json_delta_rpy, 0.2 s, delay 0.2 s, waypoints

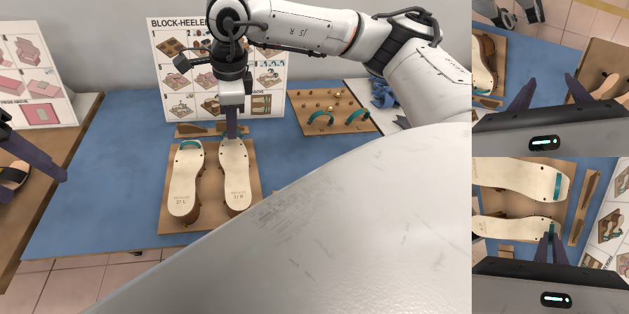R 424 -203 102, 0 -1 -100, 90 -44 0, 11. L 456 202 158, 0 0 -100, 7 100 0, 76. Head -31 55. Camera 132 -37 461, 49 -30 -82, -52 -85 0

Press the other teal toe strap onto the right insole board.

{"right": {"position": {"x": -0.3, "y": -0.4, "z": -19.0}, "rotation": {"roll": 0.8, "pitch": 0.0, "yaw": 0.0}, "grip": 0.00}, "left": {"position": {"x": -0.8, "y": -0.5, "z": -0.3}}, "head": {"pan": 0.1, "tilt": 0.0}}
